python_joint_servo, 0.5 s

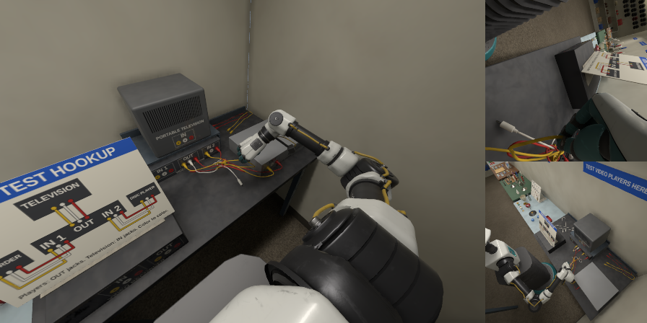R joints 8 65 106 105 -74 -101, 443 -361 165, 51 12 -85, -23 97 0, 0, tips 14 44 125, 18 49 125, 7 45 63, -10 43 56, -22 42 51. Torso joints 366. Base. Head -38 45. Camera 68 -56 668, 53 -43 -73, -62 -79 1
arm.servo_j([0.138, 1.139, 1.845, 1.840, -1.294, -1.756])
arm.gripper.move(0.000)
arm.move_thumb(0.014, 0.044, 0.125)
arm.move_index(0.018, 0.049, 0.125)
arm.move_middle(0.007, 0.045, 0.063)
arm.move_ring(-0.010, 0.043, 0.056)
arm.move_little(-0.022, 0.042, 0.051)
torso.move(0.366)
base.move(0.000, 0.000, 0.000)
head.move(-0.667, 0.790)

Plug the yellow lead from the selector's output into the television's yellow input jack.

arm.servo_j([0.094, 1.168, 1.843, 1.870, -1.270, -1.798])
arm.move_thumb(0.017, 0.064, 0.117)
arm.move_index(0.020, 0.031, 0.117)
arm.move_middle(0.007, 0.044, 0.063)
arm.move_little(-0.021, 0.042, 0.051)
